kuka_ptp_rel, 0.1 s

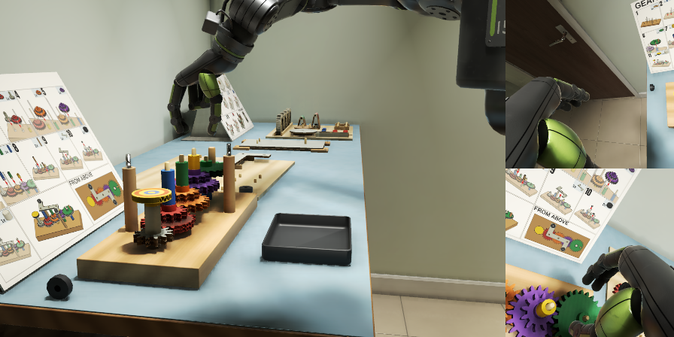R joints 111 76 -123 123 50 -83 101, 428 -402 994, 0 0 -100, 66 -75 1, 46, tips 15 16 124, 23 77 126, 6 77 125, -10 40 66, -21 39 60. L joints 107 5 -62 95 71 -116 80, 425 -45 1272, 0 0 -100, -100 0 0, 96, tips 15 12 123, 21 -106 124, 4 -106 125, -13 -107 122, -28 -104 102. Torso joints 472. Base. Camera 665 493 1108, -35 -91 -20, -93 36 0

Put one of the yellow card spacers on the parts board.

R: PTP_REL {A1 -1.06, A2 -1.64, A3 0.14, A4 -0.45, A5 -0.15, A6 0.12, A7 1.55}
L: PTP_REL {A1 0.04, A2 -0.09, A3 -0.01, A4 -0.02, A5 0.01, A6 -0.04, A7 0.06}
